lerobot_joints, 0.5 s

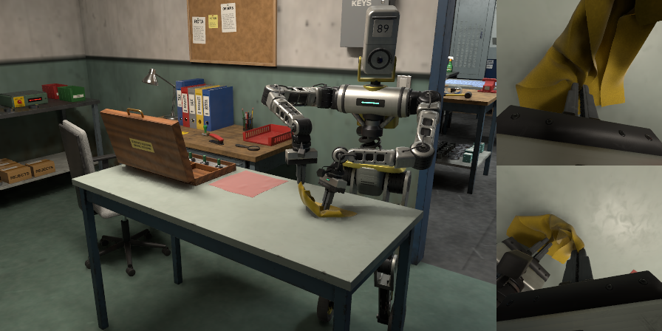R joints 98 30 -110 84 99 -75 16, 504 -149 126, 0 0 -100, 57 -82 0, 2. L joints 60 7 -82 84 49 -78 39, 448 -66 16, 23 -16 -96, -59 -81 0, 6. Torso joints 468. Base. Camera 1953 413 680, -84 -45 -30, -47 88 -1
{"right_j1.pos": 98.4, "right_j2.pos": 30.2, "right_j3.pos": -110.0, "right_j4.pos": 83.9, "right_j5.pos": 99.4, "right_j6.pos": -75.2, "right_j7.pos": 16.3, "right_grip.pos": 2, "left_j1.pos": 59.6, "left_j2.pos": 7.4, "left_j3.pos": -81.8, "left_j4.pos": 84.4, "left_j5.pos": 49.2, "left_j6.pos": -78.0, "left_j7.pos": 39.4, "left_grip.pos": 5, "t1.pos": 468.3, "forward.pos": 0.0, "left.pos": 0.0, "turn_left.pos": 0.0}

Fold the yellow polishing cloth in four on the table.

{"right_j1.pos": 98.4, "right_j2.pos": 30.2, "right_j3.pos": -110.0, "right_j4.pos": 83.9, "right_j5.pos": 99.4, "right_j6.pos": -75.2, "right_j7.pos": 16.2, "right_grip.pos": 1, "left_j1.pos": 61.2, "left_j2.pos": 9.0, "left_j3.pos": -80.1, "left_j4.pos": 88.8, "left_j5.pos": 51.0, "left_j6.pos": -81.8, "left_j7.pos": 40.5, "left_grip.pos": 0, "t1.pos": 468.2, "forward.pos": 0.0, "left.pos": 0.0, "turn_left.pos": 0.0}
